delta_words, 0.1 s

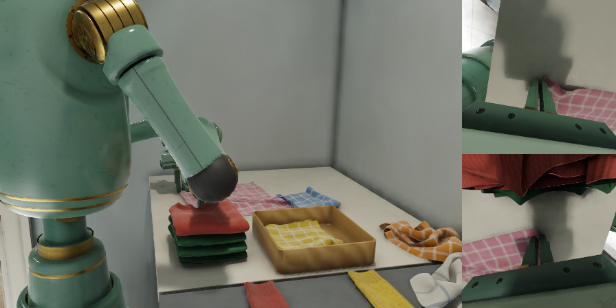R -64 407 1022, 1 100 4, -94 2 -35, 6. L -151 409 1229, 4 100 2, 94 -4 34, 5. Base. Camera 1222, 0 24 97, 100 -1 0

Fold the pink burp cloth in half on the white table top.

R right 2 down 2 away 1 tipaway 0 open 1 L right 2 down 2 away 1 close 5 B500500500
